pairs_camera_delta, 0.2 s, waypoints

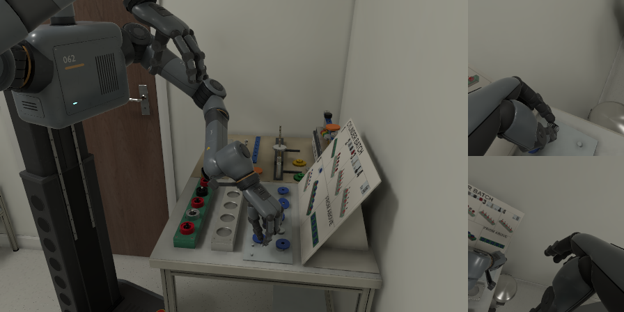R -118 -174 726, 0 90 43, 89 19 -41, 96, tips 17 -13 122, 29 106 123, 6 107 125, -18 107 121. L 78 210 913, 5 92 38, -75 -22 63, 0, tips 16 -35 124, 24 -58 125, 6 -43 70, -13 -40 62. Base. Camera 645, 0 -90 -43

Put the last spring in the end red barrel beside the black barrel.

R: position x=+0 y=-1 z=+1 rotation rx=-0.1 ry=+0.0 rz=-0.1 thumb thumb_x=+0 thumb_y=+0 thumb_z=+0 | L: position x=-12 y=-35 z=+12 thumb thumb_x=+1 thumb_y=-5 thumb_z=-1 index index_x=+0 index_y=+5 index_z=-1 middle middle_x=+0 middle_y=+0 middle_z=+0 ring ring_x=+0 ring_y=+0 ring_z=+0 | base forward=+0 left=+0 turn_left=+0.0
